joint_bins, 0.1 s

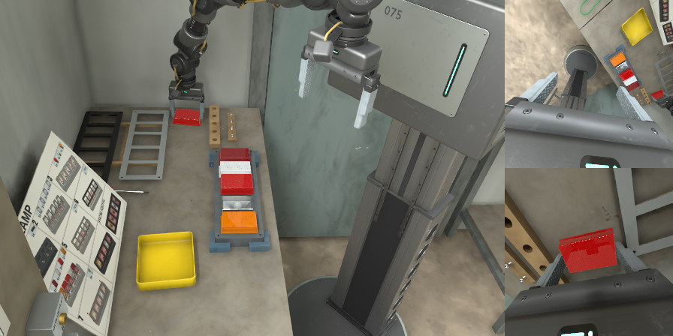R joints 11 76 -109 54 7 22 55, 70 -764 25, -1 1 -100, 67 -74 -1, 90. L joints 138 -4 -97 118 -55 36 -139, 314 -40 541, 0 0 -100, 0 -100 0, 110. Torso joints 943. Base. Camera 890 315 967, -55 -51 -66, -71 70 6

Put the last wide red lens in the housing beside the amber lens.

131 133 128 135 126 126 126 194 128 128 128 128 128 128 128 255 128 128 128 128
